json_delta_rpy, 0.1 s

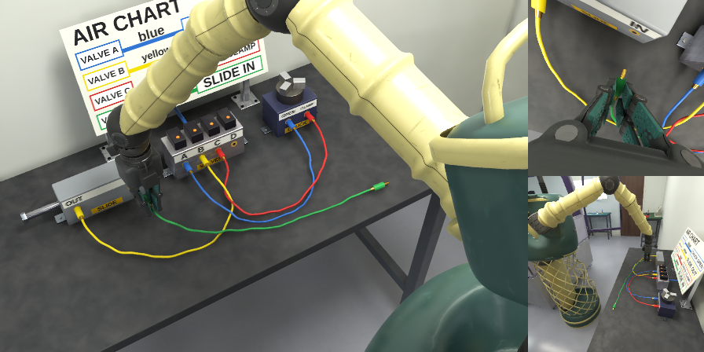R 847 -132 80, 0 0 -100, -18 -98 0, 12. Base. Camera 60 306 1131, 46 -47 -75, -73 -69 -2

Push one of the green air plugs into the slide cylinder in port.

{"arm": {"position": {"x": 10.8, "y": -0.9, "z": -6.7}, "rotation": {"roll": -0.2, "pitch": 0.0, "yaw": -1.5}, "grip": 0.00}}
